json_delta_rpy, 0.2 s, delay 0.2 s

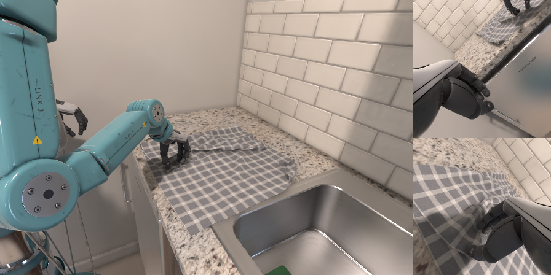R 292 -361 930, 0 1 -100, 93 -36 -1, 35, tips 15 22 124, 21 72 126, 4 71 125. L 308 32 954, 12 -13 -98, -66 73 -18, 10, tips 15 -34 124, 21 -59 125, 4 -60 125. Camera -243 -619 1324, 85 25 -46, 30 -95 5

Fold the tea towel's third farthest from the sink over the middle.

{"right": {"position": {"x": 0.1, "y": 0.0, "z": -0.4}}}
